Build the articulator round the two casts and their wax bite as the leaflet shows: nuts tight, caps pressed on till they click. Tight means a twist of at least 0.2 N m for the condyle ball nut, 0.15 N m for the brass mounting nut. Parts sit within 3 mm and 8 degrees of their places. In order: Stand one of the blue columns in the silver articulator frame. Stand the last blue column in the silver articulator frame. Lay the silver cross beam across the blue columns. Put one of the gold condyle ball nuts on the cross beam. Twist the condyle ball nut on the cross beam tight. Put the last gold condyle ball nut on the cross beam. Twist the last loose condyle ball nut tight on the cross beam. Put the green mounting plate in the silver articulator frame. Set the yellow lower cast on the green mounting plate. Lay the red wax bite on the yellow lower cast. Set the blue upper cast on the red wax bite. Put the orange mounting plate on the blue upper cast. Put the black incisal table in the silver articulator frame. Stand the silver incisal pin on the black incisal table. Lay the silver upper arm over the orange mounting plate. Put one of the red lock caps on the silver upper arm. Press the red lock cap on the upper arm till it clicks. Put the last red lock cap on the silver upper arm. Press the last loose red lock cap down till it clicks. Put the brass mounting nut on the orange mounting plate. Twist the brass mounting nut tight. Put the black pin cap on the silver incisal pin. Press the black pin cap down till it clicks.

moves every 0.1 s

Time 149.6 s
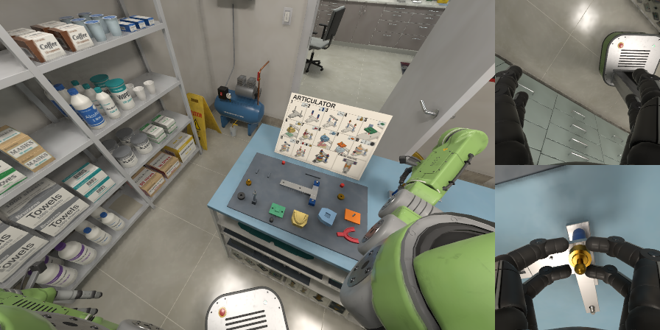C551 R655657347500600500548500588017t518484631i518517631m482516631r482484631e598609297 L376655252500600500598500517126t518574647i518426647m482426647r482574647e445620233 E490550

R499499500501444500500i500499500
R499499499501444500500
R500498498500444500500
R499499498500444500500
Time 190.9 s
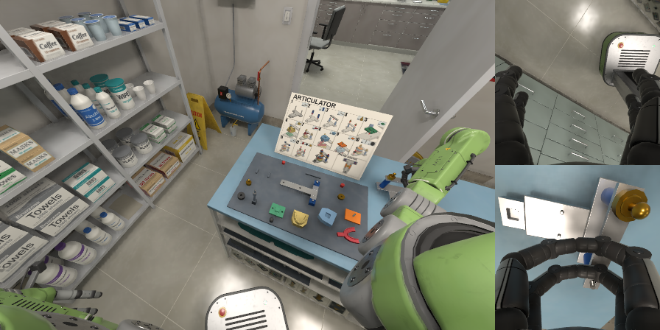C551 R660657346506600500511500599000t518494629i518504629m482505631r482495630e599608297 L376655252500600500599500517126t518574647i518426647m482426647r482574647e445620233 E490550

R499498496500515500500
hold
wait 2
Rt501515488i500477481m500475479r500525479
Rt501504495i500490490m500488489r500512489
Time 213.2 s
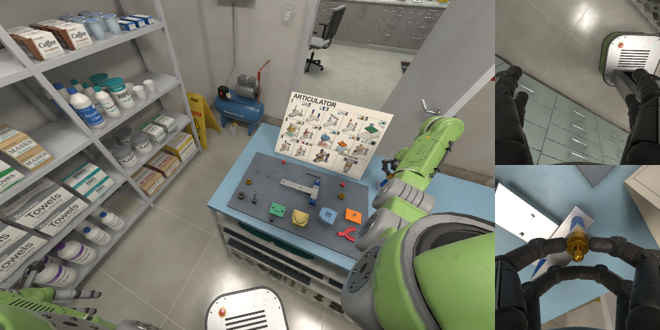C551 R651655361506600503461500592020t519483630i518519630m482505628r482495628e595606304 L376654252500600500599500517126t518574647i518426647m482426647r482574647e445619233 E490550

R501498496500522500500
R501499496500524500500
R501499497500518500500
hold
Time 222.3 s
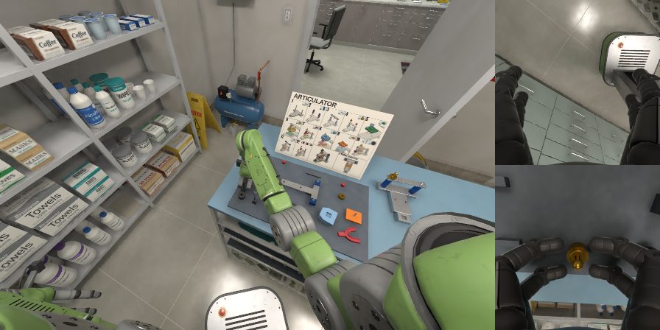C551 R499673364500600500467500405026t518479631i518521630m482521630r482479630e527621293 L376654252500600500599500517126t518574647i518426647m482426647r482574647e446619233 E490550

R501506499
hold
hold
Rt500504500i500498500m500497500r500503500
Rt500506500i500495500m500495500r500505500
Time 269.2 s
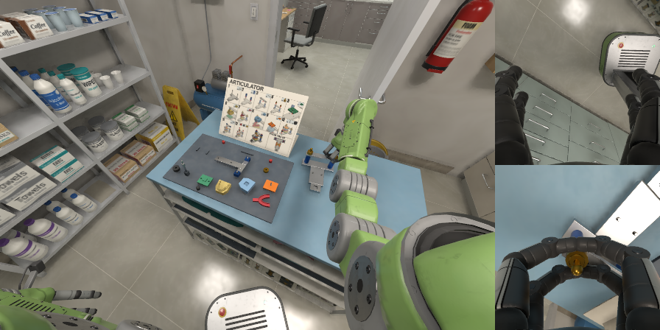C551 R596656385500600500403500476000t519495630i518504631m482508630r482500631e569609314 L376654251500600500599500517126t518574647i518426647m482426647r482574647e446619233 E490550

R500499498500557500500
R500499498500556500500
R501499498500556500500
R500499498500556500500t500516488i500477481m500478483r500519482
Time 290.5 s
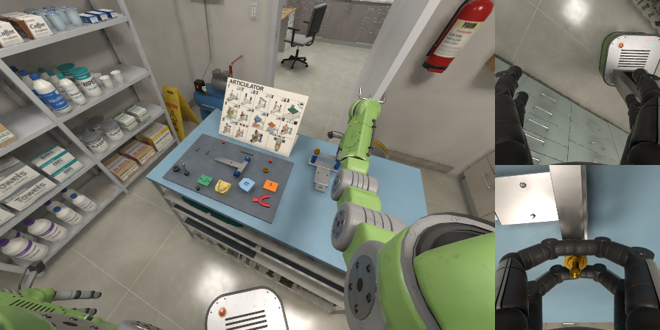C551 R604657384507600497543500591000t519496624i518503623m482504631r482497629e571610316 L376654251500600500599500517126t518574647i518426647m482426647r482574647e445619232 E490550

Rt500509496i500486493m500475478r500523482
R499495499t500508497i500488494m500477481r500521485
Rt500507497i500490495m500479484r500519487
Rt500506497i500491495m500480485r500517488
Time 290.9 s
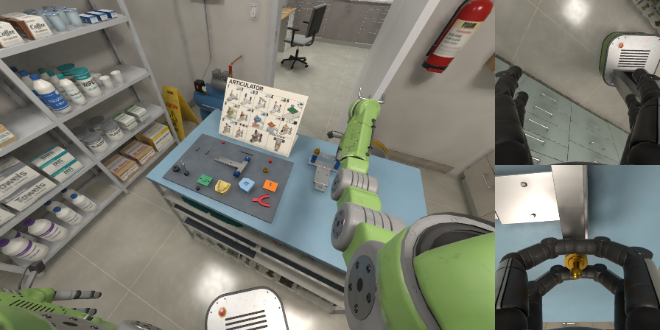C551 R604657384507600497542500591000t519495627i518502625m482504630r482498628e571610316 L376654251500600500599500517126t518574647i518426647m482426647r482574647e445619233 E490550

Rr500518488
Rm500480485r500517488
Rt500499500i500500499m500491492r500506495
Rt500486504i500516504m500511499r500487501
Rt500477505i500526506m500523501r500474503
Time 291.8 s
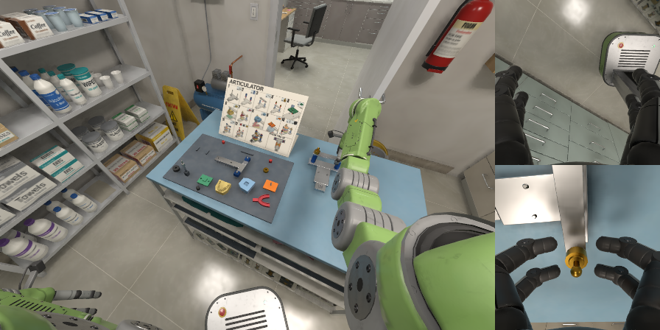C551 R604656385506600497543500590041t519471632i518528631m482528631r482470630e571609316 L376654251500600500599500517126t518574647i518426647m482426647r482574647e445619233 E490550

Ri500501500
Rt500501499
hold
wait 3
R503499498500487500500
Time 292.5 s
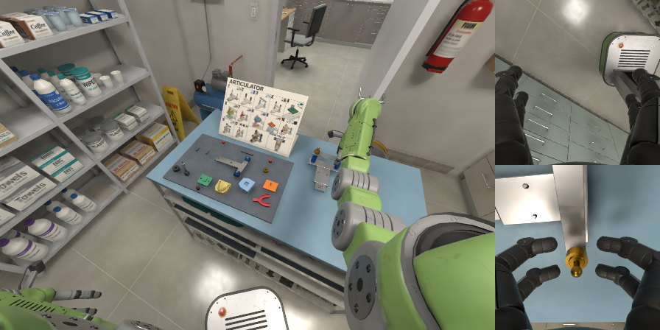C551 R604656384506600497543500590041t519471631i518529631m482529631r482471630e571610316 L376654251500600500599500517126t518574647i518426647m482426647r482574647e445619233 E490550

R506499497500474500500
R507499497500469500500
R507497500501468500500
R507498502501468500500
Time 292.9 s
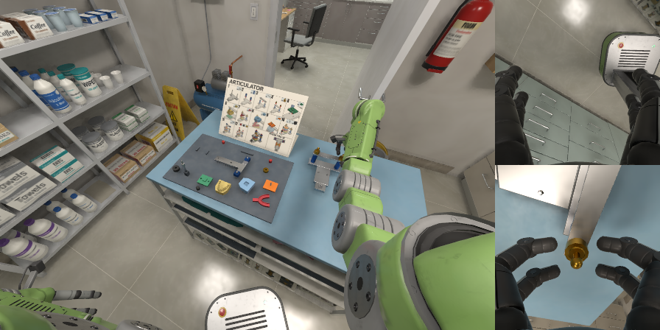C551 R607656384507600500501500600041t519471631i518529631m482529631r482471630e572610315 L376654251500600500599500517126t518574647i518426647m482426647r482574647e445619233 E490550

R507499503500471500500
R504498502500482500500
hold
hold
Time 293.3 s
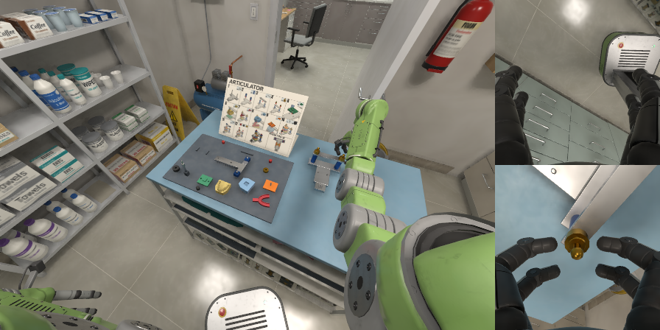C551 R609656386506600502473500596041t519471631i518529631m482529631r482471630e574609315 L376654251500600500599500517126t518574647i518426647m482426647r482574647e445619233 E490550

hold
hold
Rt500503500i500497500m500497500r500503500
Rt500508500i500492500m500492500r500508500
Rt500512500i500488500m500488500r500512500
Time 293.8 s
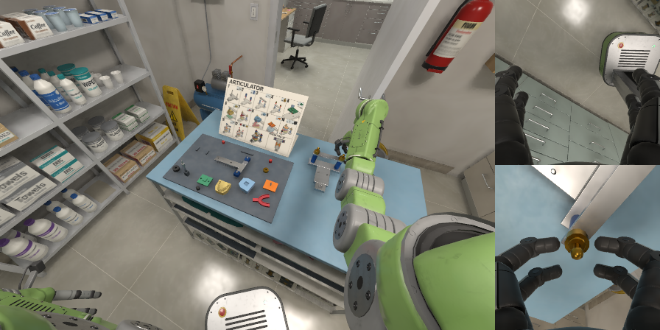C551 R609656386506600502473500596032t519476631i518524631m482525631r482475631e574609315 L376654251500600500599500517126t518574647i518426647m482426647r482574647e445619233 E490550

Ri500489500m500488500r500512500
Rt500507500i500495500m500495500r500505500
Ri500495500m500496500r500505500
Rt500501496i500488494m500490495r500510495
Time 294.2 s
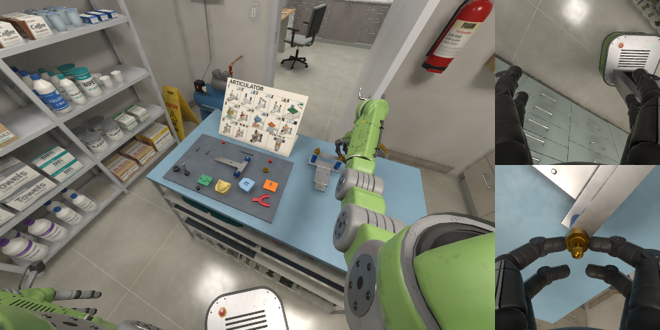C551 R609656386506600502473499596019t519483632i518518631m482516631r482484631e574609315 L376654251500600500599500517126t518574647i518426647m482426647r482574647e445619233 E490550

Rt500510491i500477486m500478487r500521487
Rt500514489i500472481m500475483r500525483
Rt500513492i500476485m500485491r500514491
Rt499513493i500478488m500490496r500510496
Rt499511495i500481491m500492498r500508498
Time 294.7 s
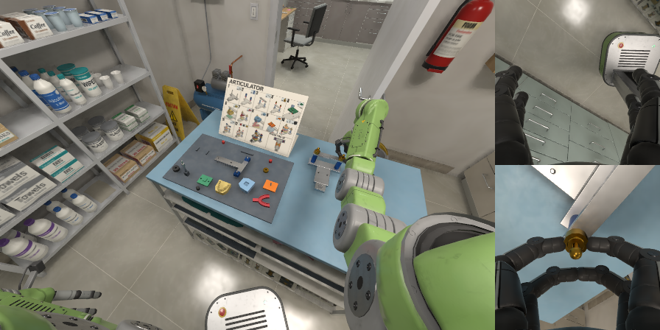C551 R609656386506600502473500596019t519482630i518517631m482505626r482494626e574609315 L376654251500600500599500517126t518574647i518426647m482426647r482574647e445619233 E490550

Rt499509496i500483492m500495499r500505499
Rt500506497i500486494m500498499r500502500
Rt500504498i500489496m500500501r500500501
Rt500503499i500491497m500502501r500498502
Rt500502499i500492497m500502501r500497502
R500500497500501500500t500501499i500493497m500503501r500496501
R500500496500509500500m500503501r500497501
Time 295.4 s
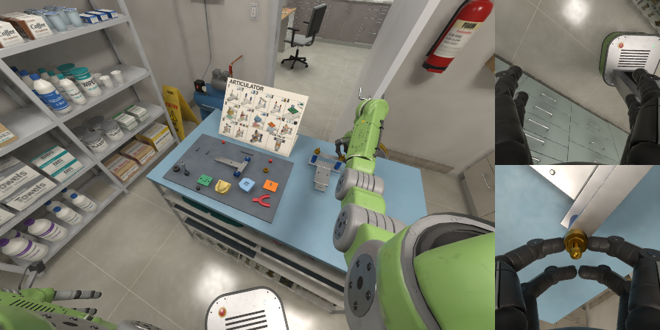C551 R609656386506600502476499597020t518481631i518517632m482509629r482491629e574609315 L376654251500600500599500517126t518574647i518426647m482426647r482574647e446619233 E490550

R501500495500518500500i500494498m500503501r500497501
R501500494500523500500t500501500
R500500494500522500500
R499500495500514500500t500502500i500497499m500503501r500497501
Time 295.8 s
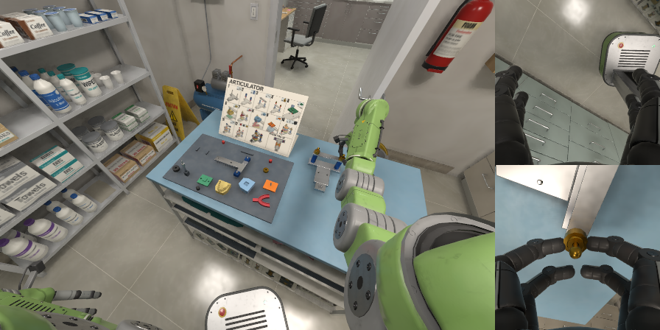C551 R609656384507600500506499600020t518481631i518516632m482511629r482489630e574609315 L376654251500600500599500517126t518574647i518426647m482426647r482574647e445619233 E490550

Ri500494499m500500501r500500501
Rr500501500
Rt500502499i500492497m500497499r500503499
R497500498500501500500i500497497m500501499r500499499
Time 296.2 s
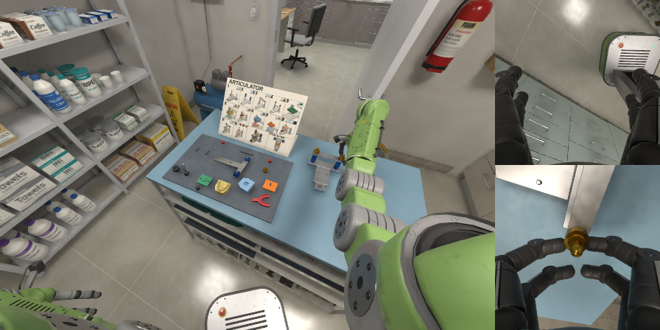C551 R609656384506600500508500600017t518482630i518514631m482510630r482489630e573609315 L376654251500600500599500517126t518574647i518426647m482426647r482574647e445619233 E490550

R497499497500510499500i500496499m500499500r500501500
R497499496500519499500i500496499
R497498495501522499500t500503500i500494499m500498500r500502500
R498498495501522499500r500502499
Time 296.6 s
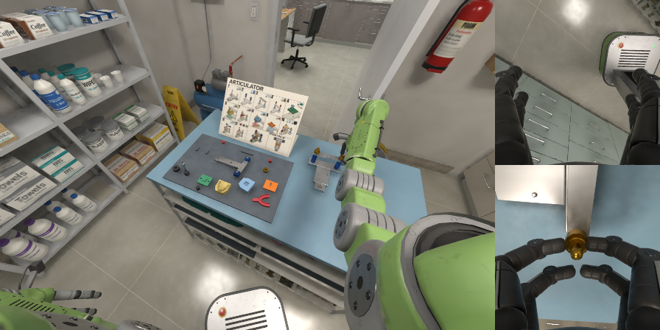C551 R609656382505600498534500594017t518482630i518515631m482510630r482490630e574609315 L376654251500600500599500517126t518574647i518426647m482426647r482574647e445619233 E490550

R499498497500514499500r500501500
Ri500495499m500501500
Ri500496499r500499501
Rt500502500
hold
Rr500499500
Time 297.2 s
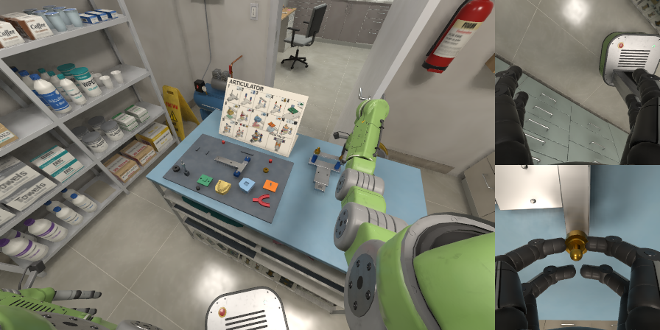C551 R608656382505600496541501591016t518482630i518515632m482511630r482490630e574609315 L376654251500600500599500517126t518574647i518426647m482426647r482574647e445619233 E490550

Ri500497499
hold
R499498498
hold
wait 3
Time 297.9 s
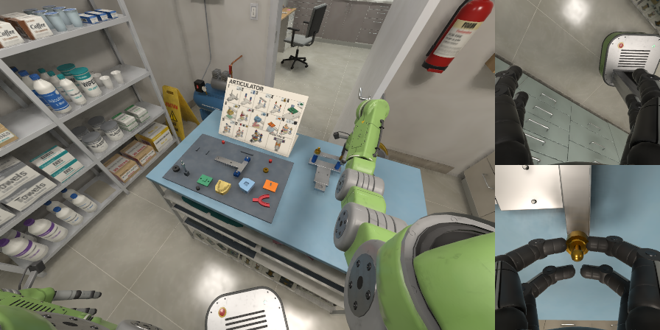C551 R608656382505600496541501591017t518482630i518515632m482511630r482489630e574609315 L376654251500600500599500517126t518574647i518426647m482426647r482574647e445619233 E490550

hold
Rt500501500i500500499m500504501r500496500
Rt500497500i500504499m500509501r500491500
Rt500493500i500509499m500514500r500487500
Rt500491500i500510499m500513500r500487500
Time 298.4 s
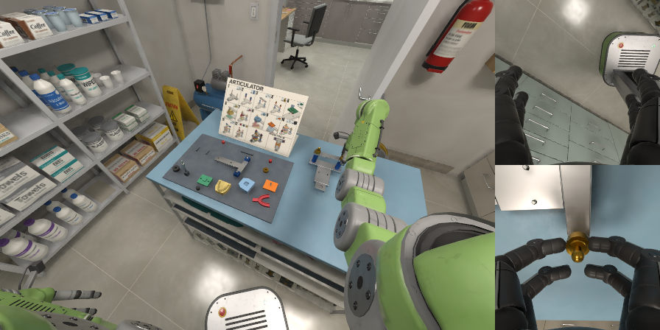C551 R609656382505600497541501591023t518480630i518519631m482518631r482482630e574609315 L376654251500600500599500517126t518574647i518426647m482426647r482574647e445619233 E490550

R499498499501500499500
Ri500505500m500505500
hold
hold
hold
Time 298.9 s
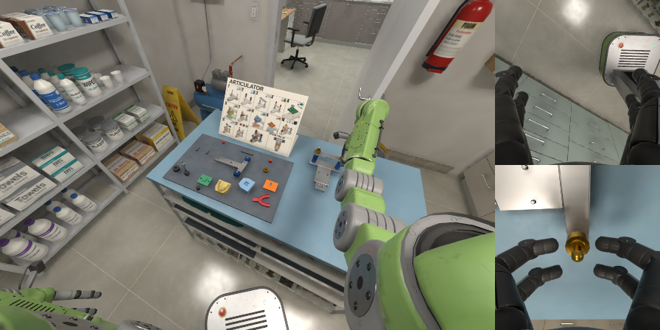C551 R609656382506600497541500591038t518473630i518527630m482527630r482473630e574610315 L376654251500600500599500517126t518574647i518426647m482426647r482574647e445619233 E490550

hold
R499495498
R499486498
R500480499
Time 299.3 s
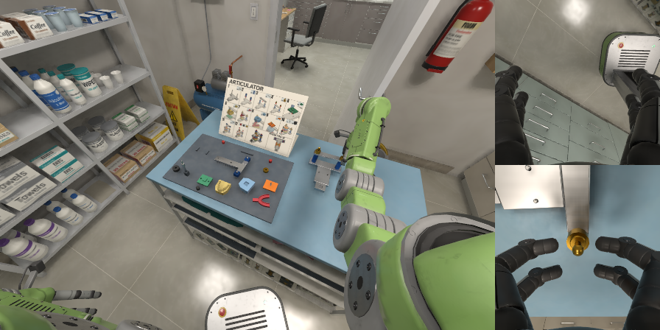C551 R609652382506600498541500591038t518473630i518527631m482527630r482473630e574609315 L376654251500600500599500517126t518574647i518426647m482426647r482574647e445619233 E490550

R500480499
R499484498
R499491498
hold
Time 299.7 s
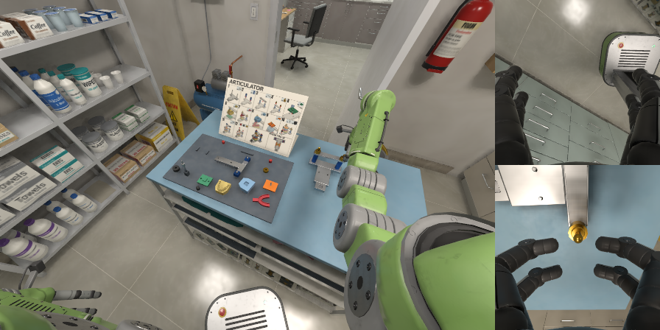C551 R609647382506600497541500591038t518473630i518527631m482527630r482473630e574606316 L376654251500600500599500517126t518574647i518426647m482426647r482574647e445619233 E490550

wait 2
Rt500499502i500501502m500501502r500498502
Rt500491509i500510509m500510509r500490509
Rt500474516i500527516m500527516r500473516
Rt500465514i500540514m500540514r500460514
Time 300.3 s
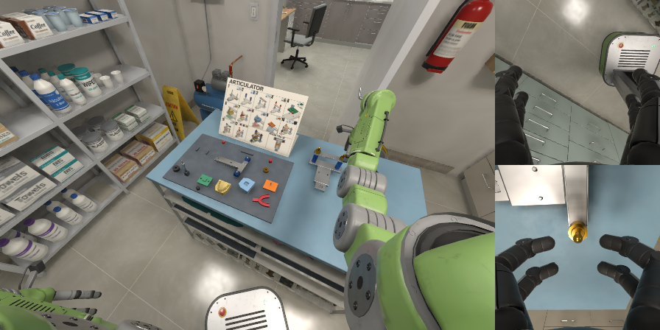C551 R609647382506600497541500591058t518463640i518537640m482537639r482463639e574606316 L376654251500600500599500517126t518574647i518426647m482426647r482574647e445619233 E490550

Rt500464507i500536507m500536507r500464507
Ri500522501m500523501r500477501
Rt500488499i500509499m500509499
hold
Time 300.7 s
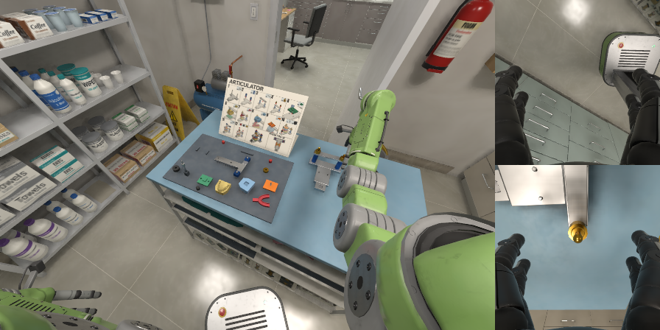C551 R609647382506600497541500591126t518428647i518573647m482574647r482426646e574606316 L376654251500600500599500517126t518574647i518426647m482426647r482574647e445619233 E490550

hold
R499488499
R496478499500499500500
R483472497500495500500
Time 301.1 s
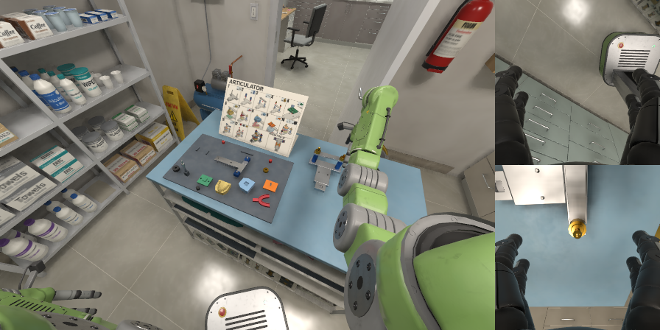C551 R608643382506600498541500591126t518426646i518574647m482574646r482426646e574604317 L376654251500600500599500517126t518574647i518426647m482426647r482574647e445619233 E490550

R468474495500491500500t501504500i500497500m500497500r500503500
R456484493500488501500t501509500i500491500m500491500r500509500
R448496492500485501500t500512500i500488500m500488500r500512500
R446503492499484501500t500511500i500489500m500488500r500511500
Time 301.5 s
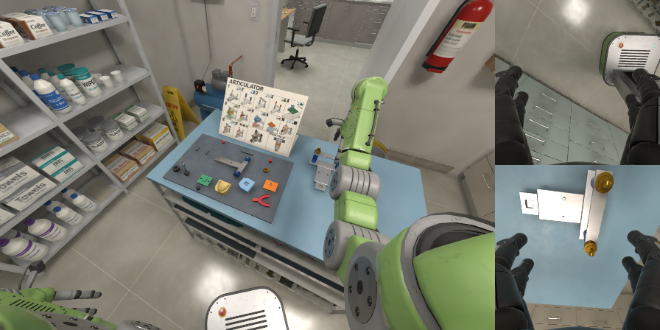C551 R591636380506600500525499597115t519434647i518566647m482566647r482434647e565603312 L376654251500600500599500517126t518574647i518426647m482426647r482574647e446619233 E490550

R446505493499484501500t500508500i500489500m500489500r500511500
R446506493499484501500t500506500i500489500m500488500r500511500
R446506493499484501500t500504500i500489500m500488500r500511500
R446506493499484501500t500505500i500489500m500488500r500511500
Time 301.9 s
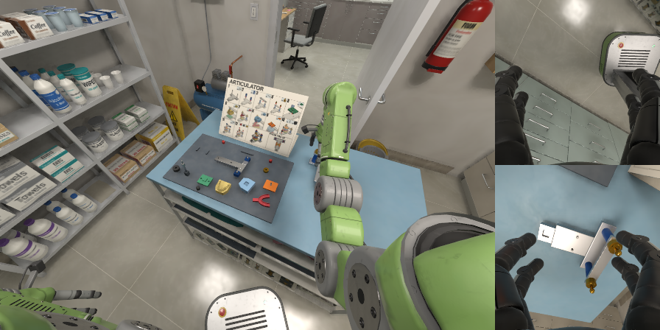C551 R568638378506600501501499600093t518444647i518553647m482552647r482447647e553605307 L376654251500600500599500517126t518574647i518426647m482426647r482574647e446619233 E490550

R446506493500484502500t500507500i500496500m500495500r500504500
R447506493500484502500t500508500i500495500m500496500r500505500
R448506493499484501500t500509500i500496500m500498500r500504500
R447505493499484501500t500501500i500492500m500492500r500508500
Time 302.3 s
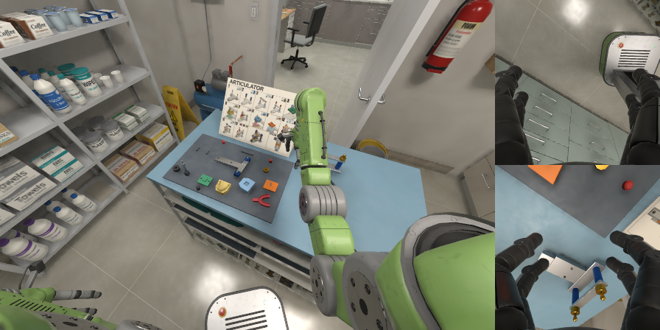C551 R545641375504600501477500597078t518452647i518546647m482545647r482454647e543608303 L376654251500600500599500517126t518574647i518426647m482426647r482574647e446619233 E490550

R448505493500485501500t500511500i500476497m500476497r500524497
R448505493500485501500t500501500i500500499m500501500r500501500
R448506493499484501500t500502500i500505500m500506500r500495500
R447505493499484502500
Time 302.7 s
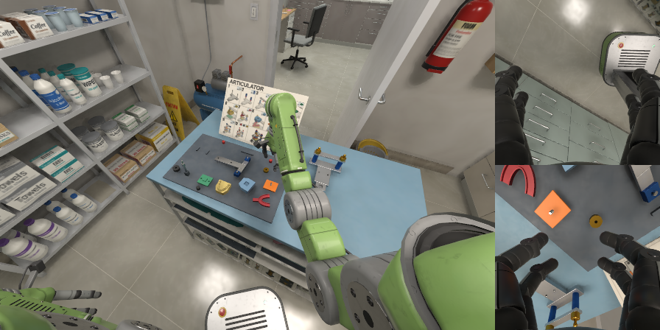C551 R522644373503600502455500589065t518457647i518538646m482538647r482462647e534610301 L376654251500600500599500517126t518574647i518426647m482426647r482574647e446619233 E490550

R448505493500484502500
R448505493500484501500
R448505493500485501500
R449505494500485501500
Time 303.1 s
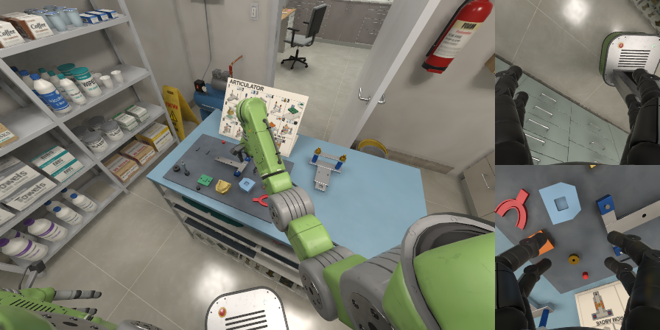C551 R499646370502600502435500576071t518456647i518543647m482544646r482456647e524611302 L376654251500600500599500517126t518574647i518426647m482426647r482574647e446619233 E490550

R449505493500484501500
R448505493500484501500
R448504493500484502500
R449504493500485502500
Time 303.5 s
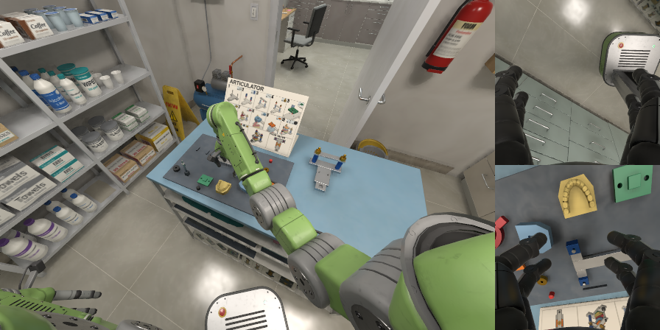C551 R476649367501600501419500558071t518456647i518544647m482544646r482456647e513611304 L376654251500600500599500517126t518574647i518426647m482426647r482574647e446619233 E490550

R449505494500485501500
R450506494500485501500
R454508494500486501500
R468511495500490502500
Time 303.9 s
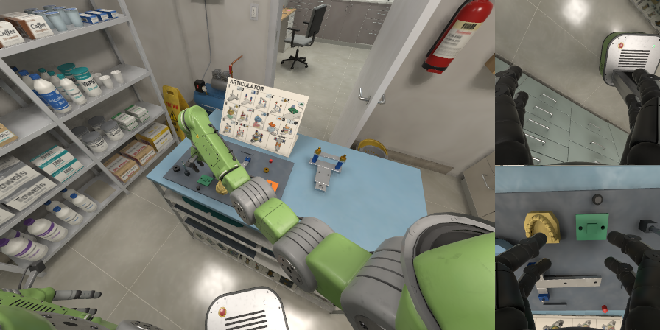C551 R454652365501600500408501539071t518456647i518544647m482544646r482456647e501606306 L377654251500600500599500517126t518574647i518426647m482426647r482574647e446619233 E490550

R483512498501494502500
R494508499
hold
hold
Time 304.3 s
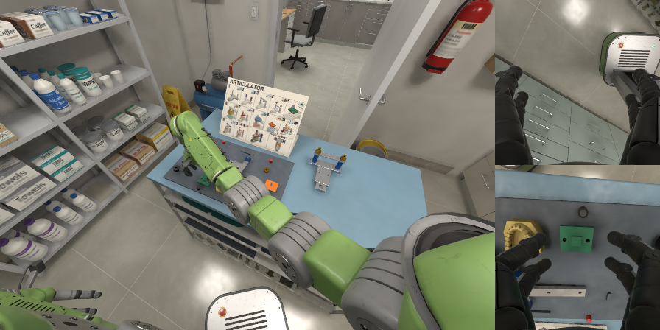C551 R449656364500600500406500534071t518456647i518544647m482544646r482456647e498606305 L377654251500600500599500517126t518574647i518426647m482426647r482574647e446619233 E490550

hold
hold
hold
R502500500
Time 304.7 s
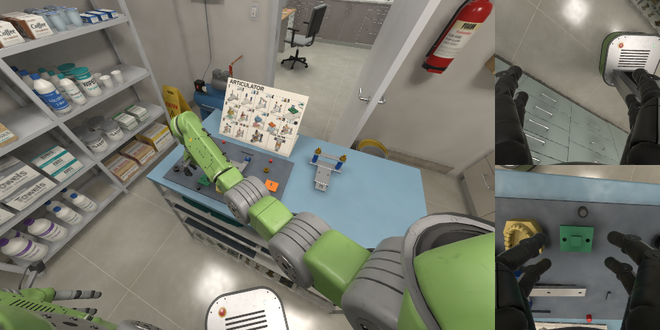C551 R449656364500600501406499534071t518456647i518544647m482544646r482456647e498606305 L377654251500600500599500517126t518574647i518426647m482426647r482574647e446619233 E490550

R503500500
hold
hold
hold
